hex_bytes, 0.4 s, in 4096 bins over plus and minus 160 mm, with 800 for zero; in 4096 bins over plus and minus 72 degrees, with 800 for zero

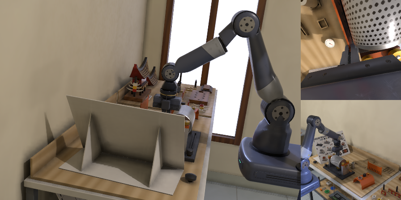R 108 508 1379, 0 100 0, 98 0 -21, 4. Base. Camera 634, 3 28 96, 100 -9 0

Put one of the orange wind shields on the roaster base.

7F9809880800800800FFF800800800
